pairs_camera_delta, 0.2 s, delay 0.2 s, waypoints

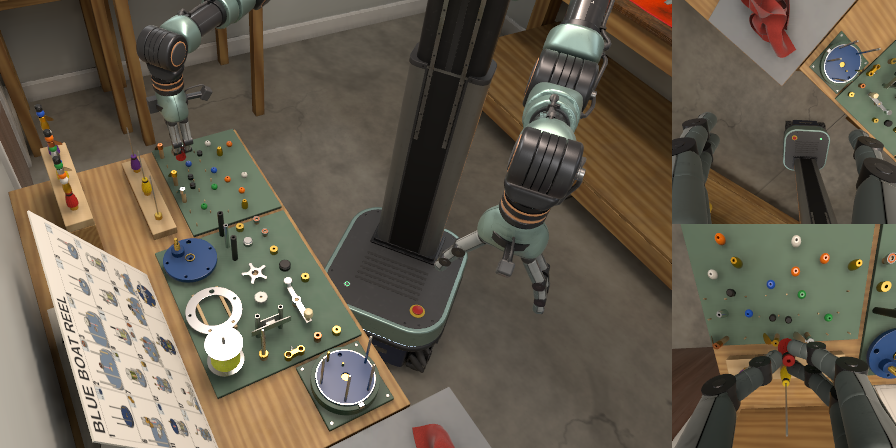R -337 -169 1289, -7 66 75, 48 68 -55, 3, tips 0 -9 146, 12 12 147, -12 10 147. L 225 83 878, -7 66 75, -92 -34 21, 126, tips 0 75 145, 12 -74 147, -12 -74 147. Base. Camera 1007, 7 -66 -75

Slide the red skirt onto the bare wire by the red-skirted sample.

R: position x=-26 y=+26 z=-92 rotation rx=+0.2 ry=+0.2 rz=+0.4 grip=-3 thumb thumb_x=+0 thumb_y=+7 thumb_z=-3 index index_x=+0 index_y=-5 index_z=-2 middle middle_x=+0 middle_y=-5 middle_z=-2 | L: position x=+0 y=+0 z=+0 rotation rx=+0.0 ry=-0.1 rz=+0.1
